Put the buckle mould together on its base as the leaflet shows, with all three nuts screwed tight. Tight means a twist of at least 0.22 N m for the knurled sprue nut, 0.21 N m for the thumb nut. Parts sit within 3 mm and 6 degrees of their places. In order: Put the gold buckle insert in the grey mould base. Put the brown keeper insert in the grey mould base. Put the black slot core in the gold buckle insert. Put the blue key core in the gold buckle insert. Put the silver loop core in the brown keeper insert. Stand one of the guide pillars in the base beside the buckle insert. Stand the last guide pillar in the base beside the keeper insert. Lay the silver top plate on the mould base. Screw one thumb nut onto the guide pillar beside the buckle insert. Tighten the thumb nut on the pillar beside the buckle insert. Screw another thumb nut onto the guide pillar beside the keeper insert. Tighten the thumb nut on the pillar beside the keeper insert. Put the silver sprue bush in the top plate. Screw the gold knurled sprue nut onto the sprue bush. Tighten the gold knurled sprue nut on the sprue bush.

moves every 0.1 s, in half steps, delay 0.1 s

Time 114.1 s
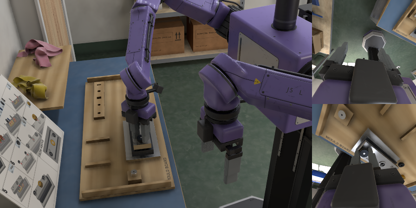C535 R479687475500600500423500564027e497591547 L526643397500600500467500594094e604598367

R502502499500628500500e531460461
R501502497500628500500
R501502497499628498500
R501502497499628498500e537468456
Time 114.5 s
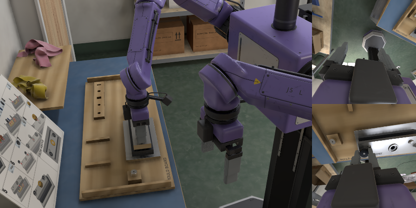C535 R479687475500600500494500600027e502583540 L526643397500600500467500594094e604598367

R501502497500628500500
R501502497500628500500e540474453
R502502496500628500500
R502502496500628500500e542480452
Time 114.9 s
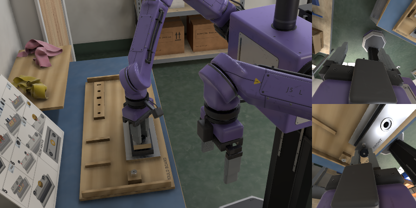C535 R479687476500600500569500573027e510578531 L526643397500600500467500594094e604598367

R501502497500628500500
R501500497500628500500
R501500497500604500500e533492462
R501500497500560500500
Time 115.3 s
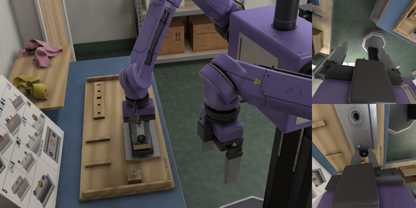C535 R480687476500600500600500500027e518574523 L526643397500600500467500594094e604598367

hold
R500500496500504500500
hold
hold
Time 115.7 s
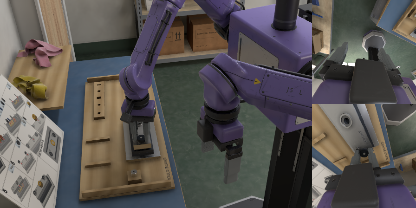C535 R480687476500600500598500483027e520574520 L526643397500600500467500594094e604598367

R500500496500498500517
hold
hold
hold
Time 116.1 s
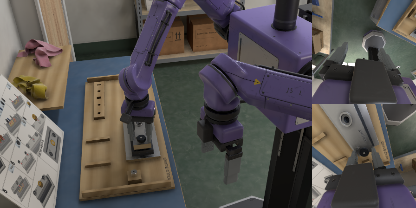C535 R479687475500600500599500483044e520574520 L526644397500600500467500594094e604598367

R501496502500492500500
R501490502500478500500
R502480503500458500500
R501472506500436500500
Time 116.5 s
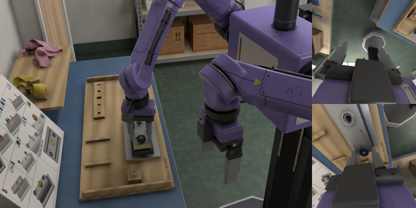C535 R480686475500600500600500491044e520574520 L526643397500600500467500594094e604598367

R495462524500418500500e481486562
R489452548500402500500e475484591
R479454579500394500500e474488617
R470464603500388500500e473498632
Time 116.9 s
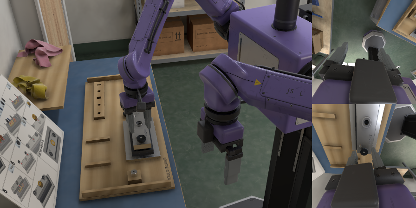C535 R478679481500600500590500544044e517571531 L526644397500600500467500594094e604598367

R466482620500386500500e470514640
R462500626502384499500e473530643
R463516628502384499500e475546640
R465530627502384499500e481560634
